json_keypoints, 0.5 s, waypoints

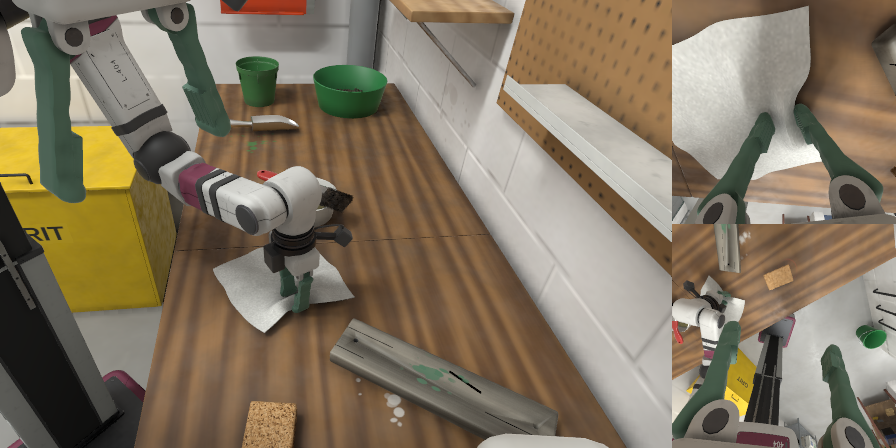R 526 40 439, 0 0 -100, 0 -100 0, 100. L 437 293 17, 1 0 -100, 94 -34 1, 26. Camera 788 -106 594, -45 65 -62, 80 60 5
{"right": {"points": [526.6, 40.3, 559.5, 526.4, 100.3, 439.5, 526.4, -19.7, 439.5]}, "left": {"points": [435.7, 293.3, 136.7, 458.6, 285.5, 16.9, 415.1, 301.3, 16.5]}}

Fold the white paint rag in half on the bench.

{"right": {"points": [526.2, 41.3, 559.7, 526.0, 101.3, 439.7, 526.1, -18.7, 439.8]}, "left": {"points": [426.5, 297.3, 133.1, 439.1, 292.9, 13.1, 415.3, 301.3, 13.0]}}
